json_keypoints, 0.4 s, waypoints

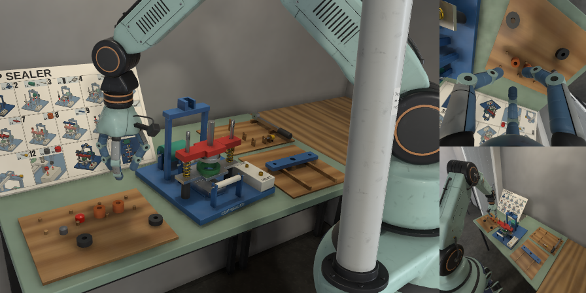R 438 315 120, 0 -1 -100, 9 100 -1, 38, tips 0 -27 146, 24 13 147, -23 14 146. Base. Camera -324 650 571, 71 -57 -43, -60 -80 7
{"arm": {"points": [438.3, 315.8, 239.8, 435.5, 286.0, 120.1, 440.6, 343.7, 119.6], "thumb": [0.0, -27.0, 146.1], "index": [23.5, 13.1, 146.8], "middle": [-23.3, 13.6, 146.3]}, "base": [0.0, 0.0, 0.000]}

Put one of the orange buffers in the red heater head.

{"arm": {"points": [441.5, 323.7, 151.1, 438.9, 294.7, 31.1, 444.2, 352.7, 31.1], "thumb": [0.0, -27.2, 146.0], "index": [23.6, 13.2, 146.3], "middle": [-23.3, 13.7, 146.3]}, "base": [0.1, 0.0, 0.000]}
